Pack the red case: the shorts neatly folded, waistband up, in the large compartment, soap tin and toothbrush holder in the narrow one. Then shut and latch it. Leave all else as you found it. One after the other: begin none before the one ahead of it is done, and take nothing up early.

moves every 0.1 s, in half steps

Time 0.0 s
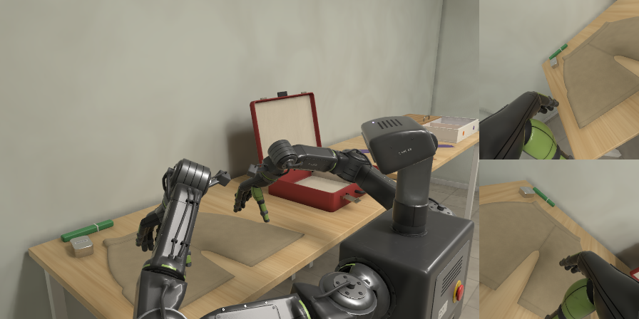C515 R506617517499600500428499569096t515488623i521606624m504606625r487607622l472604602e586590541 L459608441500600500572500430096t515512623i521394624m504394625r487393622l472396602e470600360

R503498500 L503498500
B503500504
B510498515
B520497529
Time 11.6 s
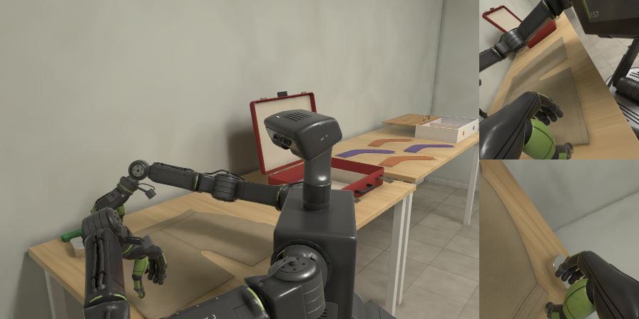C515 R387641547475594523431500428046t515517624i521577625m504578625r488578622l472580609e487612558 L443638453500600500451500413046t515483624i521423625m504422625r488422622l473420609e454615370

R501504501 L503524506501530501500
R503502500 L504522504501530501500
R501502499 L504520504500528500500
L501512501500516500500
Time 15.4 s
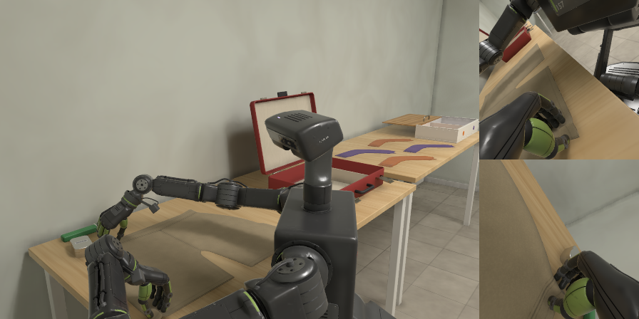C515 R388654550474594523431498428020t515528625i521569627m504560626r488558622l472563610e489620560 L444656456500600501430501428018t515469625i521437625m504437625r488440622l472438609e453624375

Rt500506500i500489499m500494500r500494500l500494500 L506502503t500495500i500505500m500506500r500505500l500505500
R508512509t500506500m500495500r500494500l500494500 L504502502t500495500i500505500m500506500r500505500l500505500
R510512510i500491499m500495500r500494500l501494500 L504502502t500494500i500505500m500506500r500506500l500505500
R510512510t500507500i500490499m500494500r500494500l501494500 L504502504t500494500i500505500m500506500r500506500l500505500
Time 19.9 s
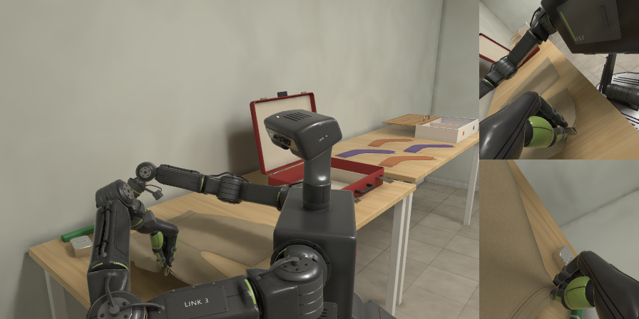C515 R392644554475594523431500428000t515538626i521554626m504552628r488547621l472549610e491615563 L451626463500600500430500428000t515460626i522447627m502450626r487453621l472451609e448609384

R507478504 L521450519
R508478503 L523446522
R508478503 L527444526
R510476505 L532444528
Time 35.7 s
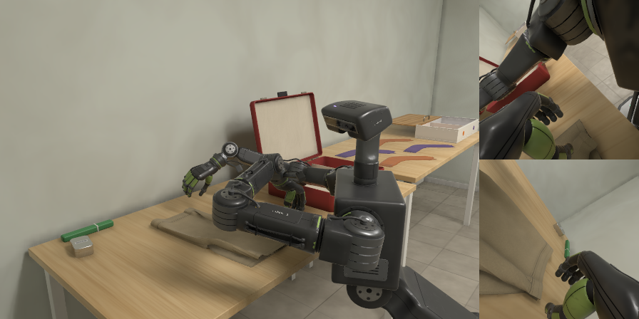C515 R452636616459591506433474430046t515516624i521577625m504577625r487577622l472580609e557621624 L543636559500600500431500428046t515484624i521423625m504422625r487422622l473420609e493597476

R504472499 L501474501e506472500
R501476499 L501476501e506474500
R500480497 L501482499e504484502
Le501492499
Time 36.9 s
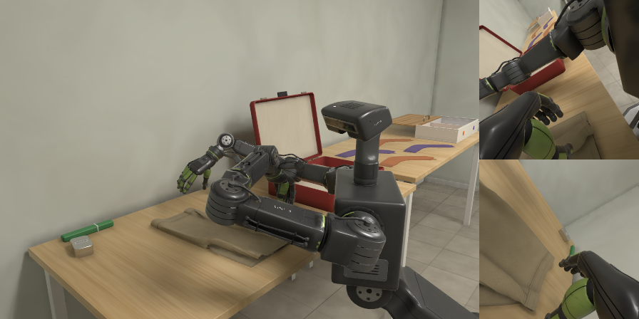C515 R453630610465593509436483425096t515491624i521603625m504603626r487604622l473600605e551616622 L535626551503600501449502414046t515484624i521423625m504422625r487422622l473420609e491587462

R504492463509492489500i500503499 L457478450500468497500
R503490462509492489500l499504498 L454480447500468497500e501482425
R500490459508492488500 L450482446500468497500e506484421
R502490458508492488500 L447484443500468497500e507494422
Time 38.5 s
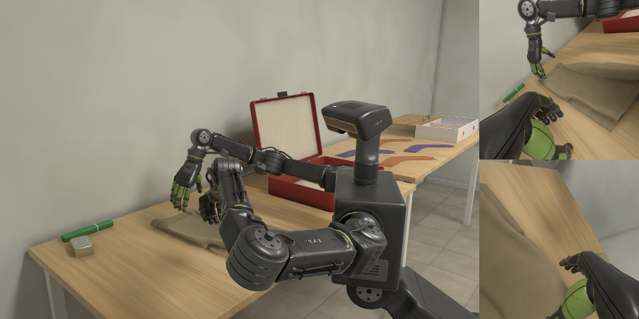C515 R454627573495596527457522413096t515488623i521606624m504607625r487606621l472604602e530604602 L486617499509599510545505411046t515484624i521423625m504422625r487422622l473420609e506589401

R502498458507492490500 L444500443499468496500
R503498459507492490500 L448500444497470497500
R503498459509492489500 L450498446499468499500
R503500462508492488500 L451498447501468499500
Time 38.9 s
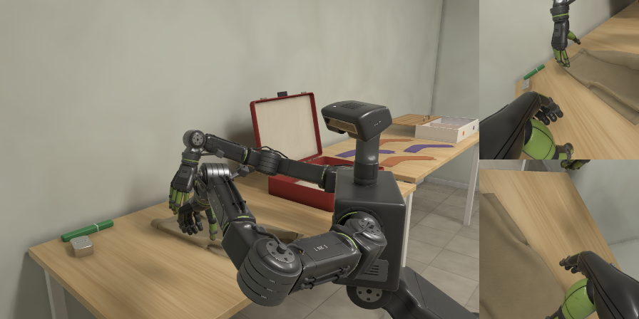C515 R455627563502594533465532412096t515488623i521606624m504607625r487606621l472604602e524601594 L472618485509599512568503427046t515484624i521423625m504422625r487422622l473420609e511592394

R501498463506492489500 L454500450500468497500e518500484
R503498465507492490500 L455502452500468497500
R503500468507492490500 L456498456500468497500
R503500470507492490500 L459500459500468497500
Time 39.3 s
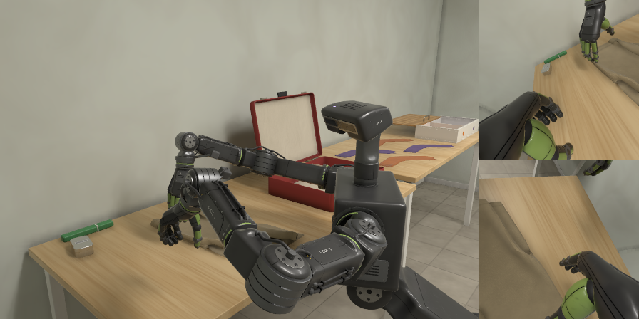C515 R455627555508592538474539412096t515488623i521606624m504607625r487606621l472604602e520599584 L462619474509598515584501446046t515484624i521423625m504422625r487422622l473420609e515592391

R502498473507492490500 L466500463499470499500
R502498485504496493500 L481500477499480499500
hold
hold
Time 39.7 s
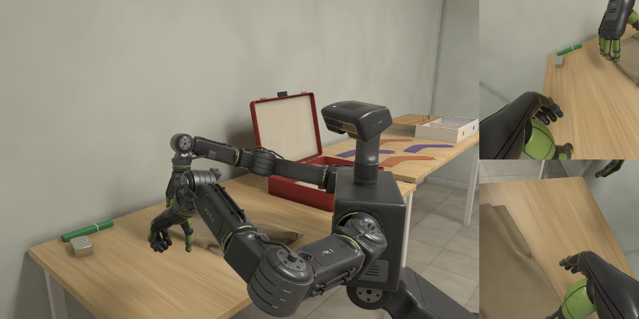C515 R455627552511590541478543412096t515488623i521606624m504607625r487606621l472604602e518597578 L458619469508598516590500456046t515484624i521423625m504422625r487422622l473420609e515593390

hold
R503498500
hold
L503496503
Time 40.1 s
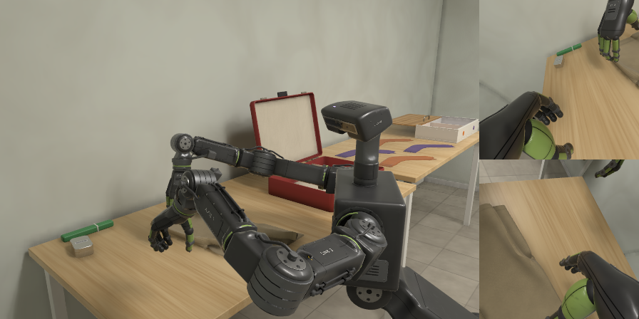C515 R455627552510590541478543412096t515488623i521606624m504607625r487606621l472604602e518597578 L458619470508598516590500456046t515484624i521423625m504422625r487422622l473420609e515593390

L504496504
hold
hold
hold
B501502496
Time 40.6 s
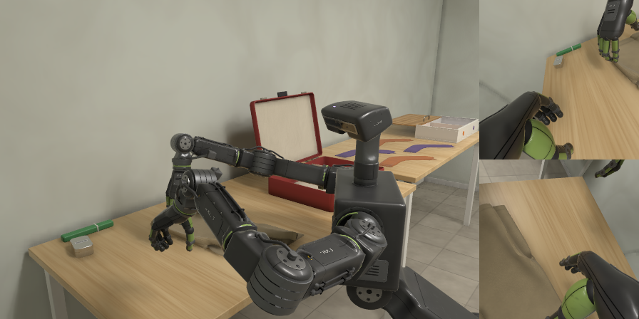C515 R455627552510591541478543412096t515488623i521606624m504607625r487606621l472604602e518597578 L458619470508598516590500456046t515484624i521423625m504422625r487422622l473420609e515593390

B503506486
B506512472
B510518459
B513523447
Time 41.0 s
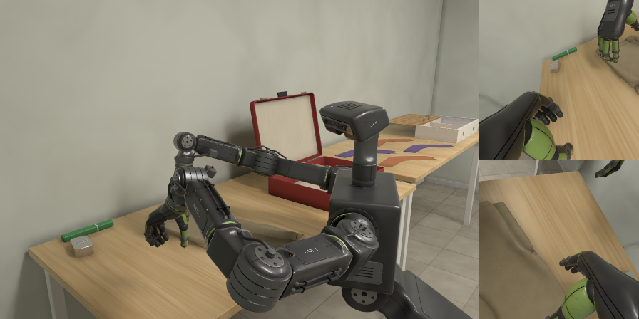C515 R456627559513591540471542414096t515488623i521606624m504607625r487606621l472604602e521597579 L453619477509598515586500449046t515484624i521423625m504422625r487422622l473420609e503593392

B515527437
B517529432
R504498502 B518530429
B517529430
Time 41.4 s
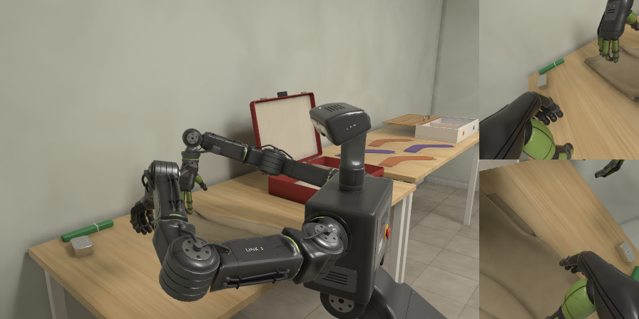C515 R460627574522590537454543422096t515488623i521606624m504607625r487606621l472604602e528597581 L440619495512598513574500433046t515484624i521423625m504422625r487422622l473420609e472593402

B517528433
B515525440
B512521450
B509516462
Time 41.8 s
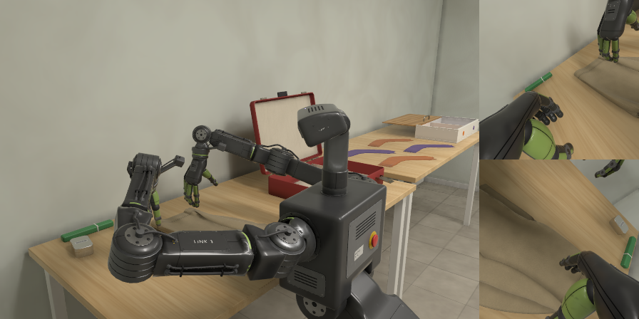C515 R467627588528591532440543432096t515488623i521606624m504607625r487606621l472604602e535597583 L432619514514598510560500420046t515484624i521423625m504422625r487422622l473420609e447593417

B505510476
B502504490
hold
hold
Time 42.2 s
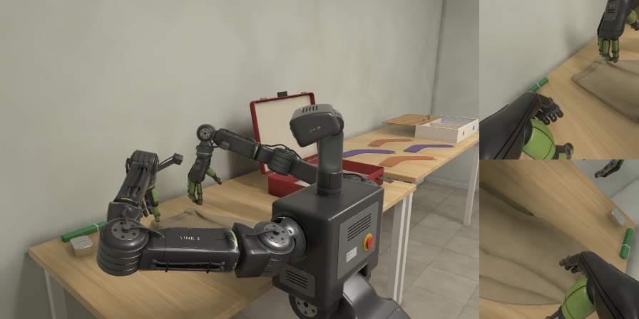C515 R469627592529591531437542435096t515488623i521606624m504607625r487606621l472604602e537597583 L431619518515598510556500417046t515484624i521423625m504422625r487422622l473420609e442593421

hold
hold
hold
hold
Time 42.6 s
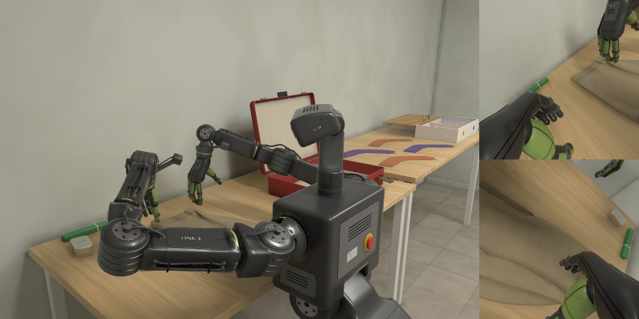C515 R469627591529590531438543434096t515488623i521606624m504607625r487606621l472604602e537597583 L431619518515598510557500418046t515484624i521423625m504422625r487422622l473420609e442593420

hold
R507506502
R510516502
R511522503
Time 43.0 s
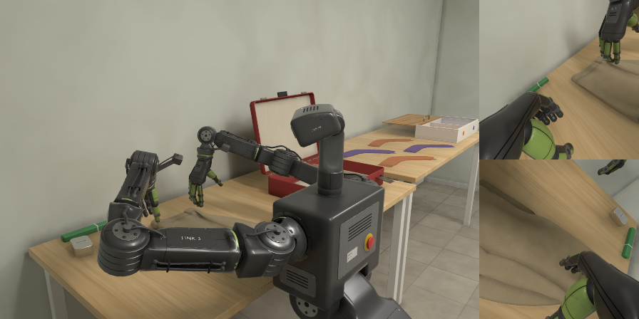C515 R470630592529590531438543435096t515488623i521606624m504607625r487606621l472604602e538599584 L431619518515598510557500418046t515484624i521423625m504422625r487422622l473420609e442593420

R511524503
R511528503
R514530503
R514530503
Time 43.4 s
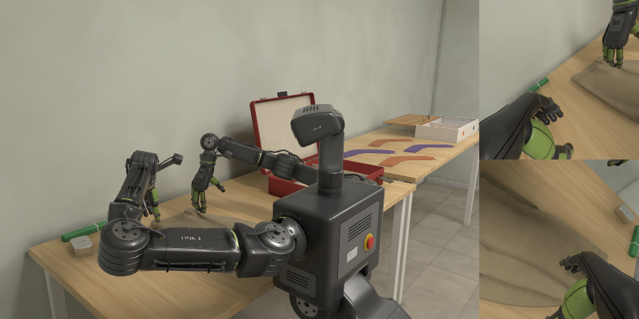C515 R472636593529590531438543435096t515488623i521606624m504607625r487606621l472604602e541603587 L431619518515598510557500418046t515484624i521423625m504422625r487422622l473420609e442593421

R514530503500502500500
R514528503
R513526505
R511522503499500501500
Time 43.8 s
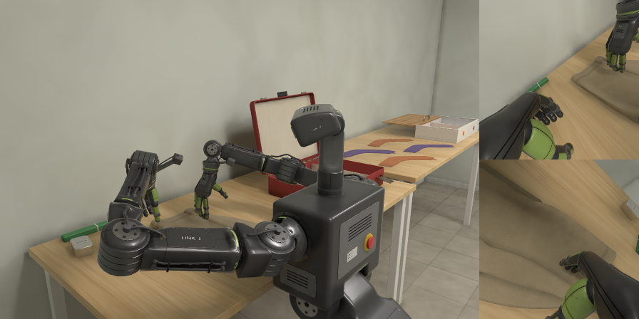C515 R474643593530590531437543435096t515488623i521606624m504607625r487606621l472604602e544608590 L431619518515598510557500418046t515484624i521423625m504422625r487422622l473420609e442593420

R510516502
R507508502
hold
hold
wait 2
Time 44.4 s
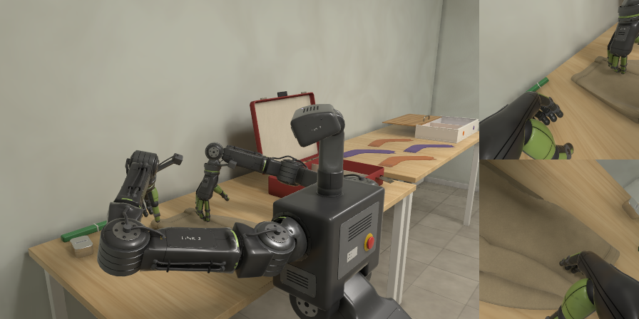C515 R475645594529591530437542435096t515488623i521606624m504607625r487606621l472604602e545610591 L431619518515598510557500418046t515484624i521423625m504422625r487422622l473420609e442593420

hold
R504498502
hold
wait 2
R504504502
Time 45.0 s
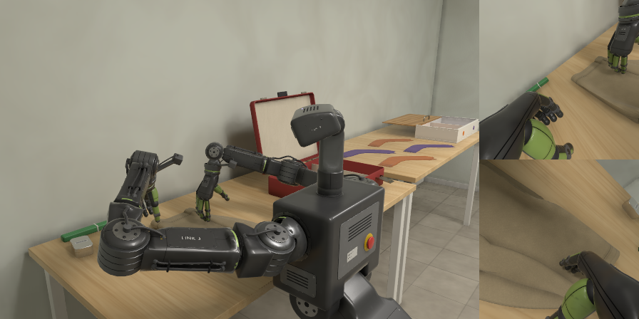C515 R475645594529591530437542435096t515488623i521606624m504607625r487606621l472604602e546610591 L431619518515598510557500418046t515484624i521423625m504422625r487422622l473420609e442593420

R507510504
R512510510
R518504513
R523500516
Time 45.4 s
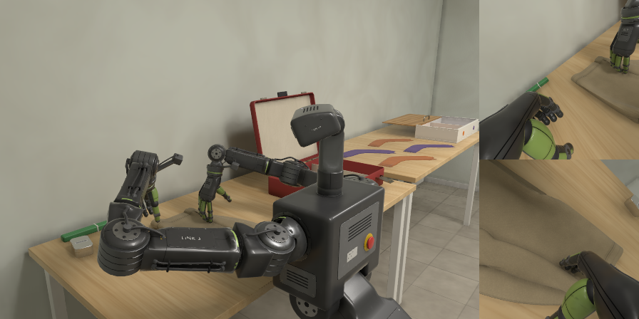C515 R478647596529591530437542435096t515488623i521606624m504607625r487606621l472604602e548612593 L431619518515598510557500418046t515484624i521423625m504422625r487422622l473420609e442593420

R529498519
R533498521
R537498523e530498518
R537498523
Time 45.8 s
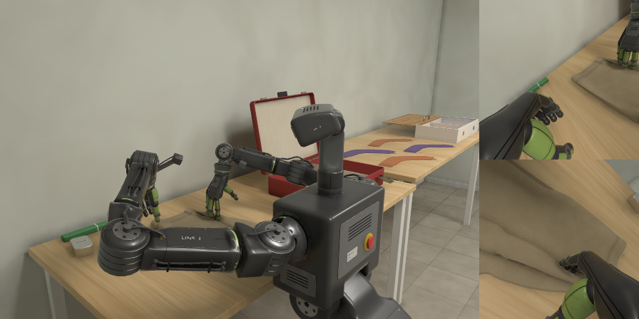C515 R485647601529591530437542435096t515488623i521606624m504607625r487606621l472604602e554612596 L431619518515598510557500418046t515484624i521423625m504422625r487422622l473420609e442593420

R539496521
R540496517
R539496516
R525498509
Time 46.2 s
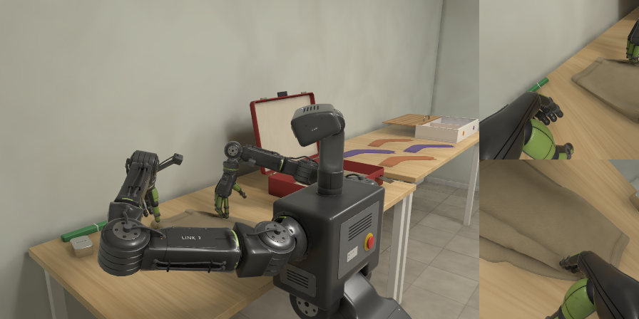C515 R493646605529591530437542435096t515488623i521606624m504607625r487606621l472604602e562613600 L431619518515598510557500418046t515484624i521423625m504422625r487422622l473420609e442593420

hold
hold
hold
R503496500
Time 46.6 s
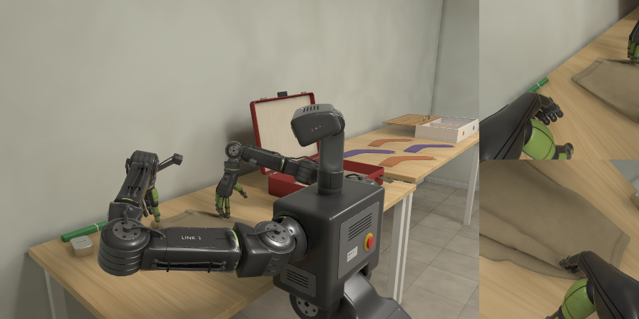C515 R493646605529591530437542435096t515488623i521606624m504607625r487606621l472604602e563613600 L431619518515598510557500418046t515484624i521423625m504422625r487422622l473420609e442593420

hold
hold
hold
R512500508
R524500514
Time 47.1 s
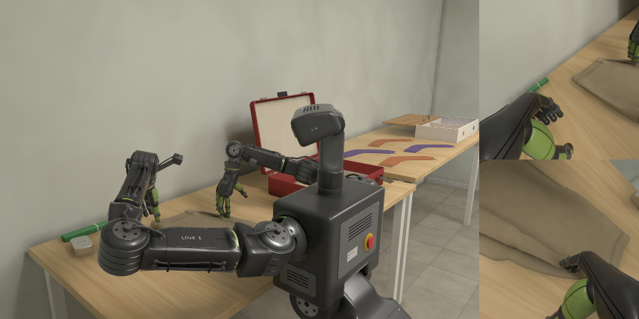C515 R493646605529591530437542435096t515488623i521606624m504607625r487606621l472604602e564613600 L431619518515598510557500418046t515484624i521423625m504422625r487422622l473420609e442593420

R529502517
R531502515
R531500515
R531498512
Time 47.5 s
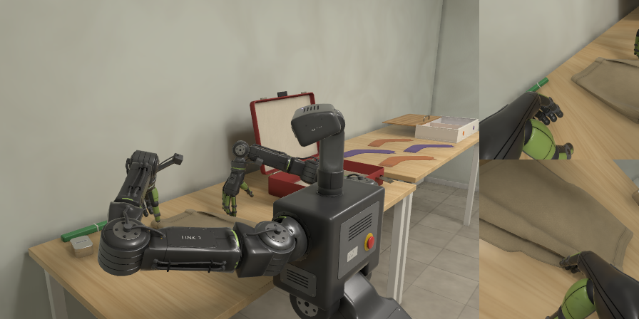C515 R500647609529591530437542435096t515488623i521606624m504607625r487606621l472604602e569614602 L431619518515598510557500418046t515484624i521423625m504422625r487422622l473420609e442593420

R531496512
R529496511
R518496505
hold
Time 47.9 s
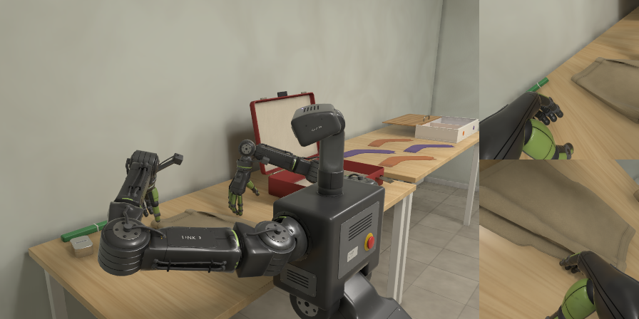C515 R506647612529591530437542435096t515488623i521606624m504607625r487606621l472604602e574615603 L431619518515598510557500418046t515484624i521423625m504422625r487422622l473420609e442593420

R501498499
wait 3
R501500499
R500500497
hold
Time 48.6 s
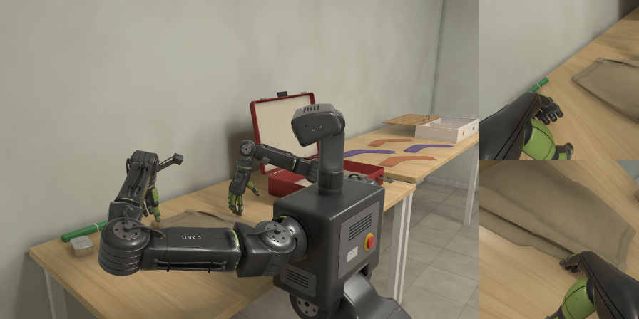C515 R505647611529591530437542435096t515488623i521606624m504607625r487606621l472604602e574615603 L431619518515598510557500418046t515484624i521423625m504422625r487422622l473420609e442593420

hold
hold
R497486500501502499500
R490472501501504499500
R483468499501506499500
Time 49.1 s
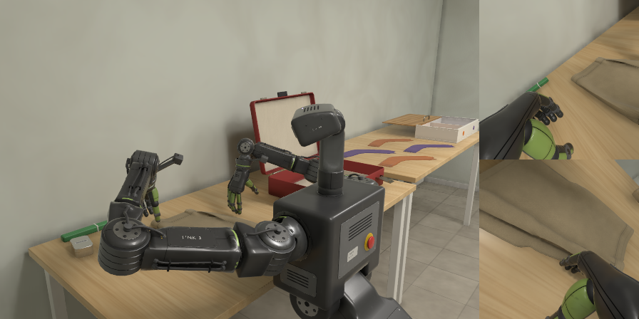C515 R505645611530590530436543436096t515488623i521606624m504607625r487606621l472604602e572613603 L431619518514598510557500418046t515484624i521423625m504422625r487422622l473420609e442593420

R477470496501506499500
R470474495503504497500
R465476494503504497500
R461480493501506499500
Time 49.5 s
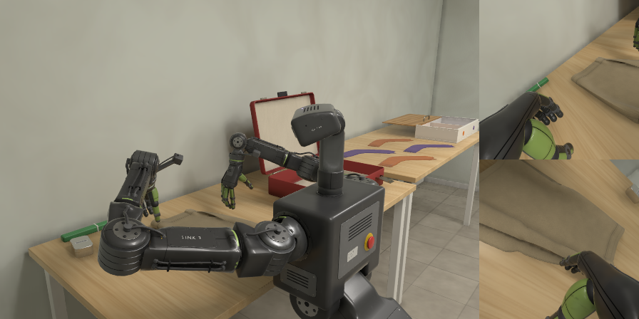C515 R498639611533589530435545439096t515488623i521606624m504607625r487606621l472604602e564609601 L431619518514598510557500418046t515484624i521423625m504422625r487422622l473420609e442593420

R459484491501506499500
R458488490501504499500e458480479
R457490488503504500500e456476479
R457496488503504500500e453486476
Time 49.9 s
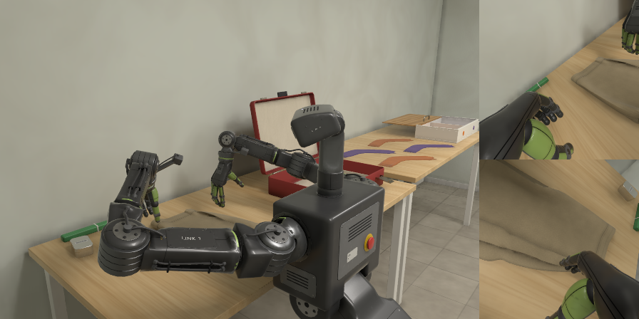C515 R488636608536589530433546442096t515488623i521606624m504607625r487606621l472604602e554605596 L431619518515598510557500418046t515484624i521423625m504422625r487422622l473420609e442593420

R458500490501506499500
R459508491503506497500
R462510492504504499500
R469518493503504500500
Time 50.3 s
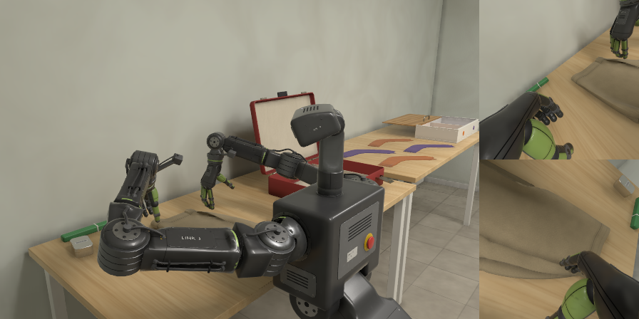C515 R478638606538587530431549446096t515488623i521606624m504607625r487606621l472604602e544603590 L431619518515598510557500418046t515484624i521423625m504422625r487422622l473420609e442593420

R478524494501504499500
R487528495501504499500
R494526497503504500500
R500516500
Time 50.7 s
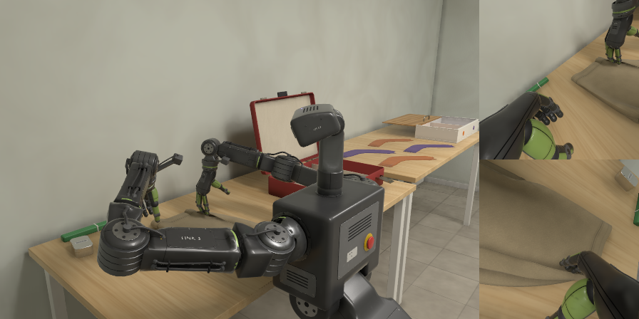C515 R475643605540587529430550449096t515488623i521606624m504607625r487606621l472604602e540605587 L431619518515598510557500418046t515484624i521423625m504422625r487422622l473420609e442593420

R503506500
hold
hold
R504504502
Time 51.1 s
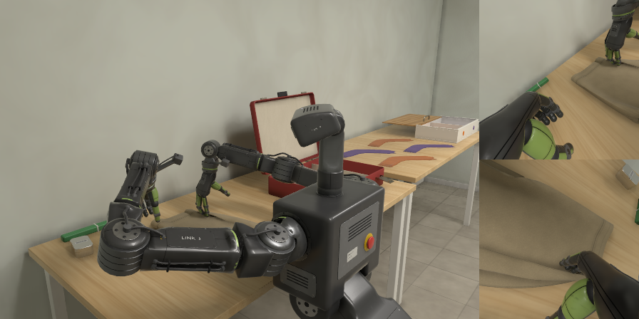C515 R474645605540587530430550449096t515488623i521606624m504607625r487606621l472604602e540606587 L431619518515598510557500418046t515484624i521423625m504422625r487422622l473420609e442593420

R507510502
R514508503
R522502506
R529500508
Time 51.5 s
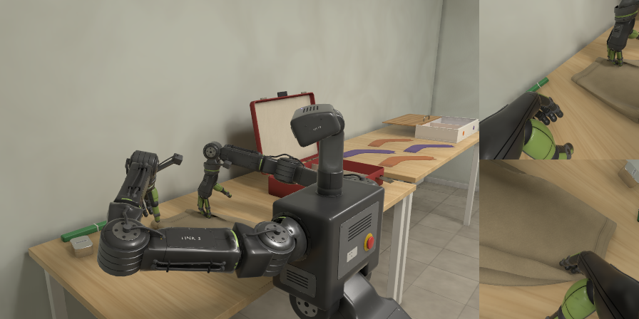C515 R477646606540587530430550449096t515488623i521606624m504607625r487606621l472604602e543608590 L431619518515598510557500418046t515484624i521423625m504422625r487422622l473420609e442593420

R532500508
R534498507
R535498506
R535498503
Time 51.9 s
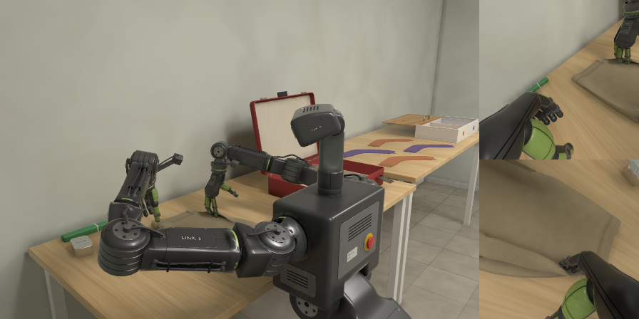C515 R484647608540587530430550449096t515488623i521606624m504607625r487606621l472604602e550610594 L431619518515598510557500418046t515484624i521423625m504422625r487422622l473420609e442593420

R537496501
R537496499e533500518
R533496497
R520496498
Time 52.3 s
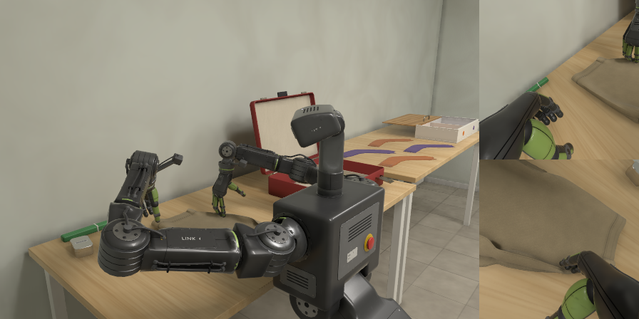C515 R491646608540587530430550449096t515488623i521606624m504607625r487606621l472604602e558610598 L431619518515598510557500418046t515484624i521423625m504422625r487422622l473420609e442593420

hold
hold
hold
hold
hold
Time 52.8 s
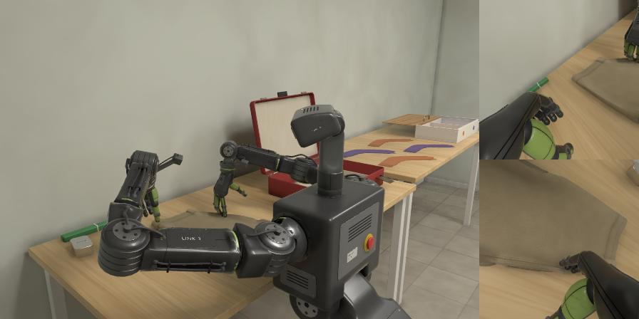C515 R491646608540587530430550449096t515488623i521606624m504607625r487606621l472604602e559611599 L431619518515598510557500418046t515484624i521423625m504422625r487422622l473420609e442593421

R501486501498510504500t500510501i500495501m500494500r500493500l500496502 L499498514t500505500i500495500m500495500r500495500l500496500
R500474503497520508500t500516501i500488501m500488500r500487500l501491505 L496500531
R497470506495524510500t500515501i500488501m500488500r500487500 L496502539l500496500
R491470505495522510500t500513500i500491499m500488500r500488500l500494503 L496502539
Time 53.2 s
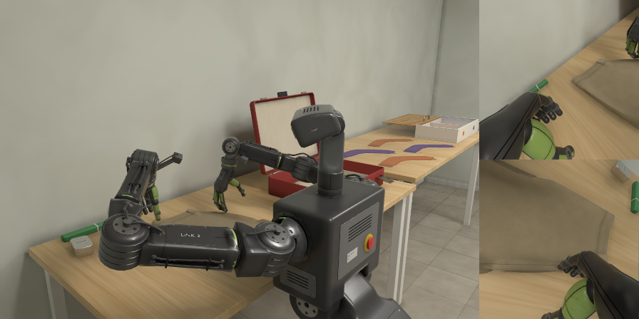C515 R491643608539589524423546456082t515500624i521596627m504598625r487597621l472598605e560609599 L430619523515598510557500418055t515488624i521419625m504418625r487418622l472416609e440592426

R484470506497522511500t500506500i500491499m500488500r500488500l500492503 L494502541
R480472505497522511500t500506500i500490500m500489500r500494500l500491502 L493504542
R474474505497522511500t500511500i500496500m500498500r500497500 L493504545
R472478505497522511500t500503500i500497500m500497500r500498500l500496500 L493504548
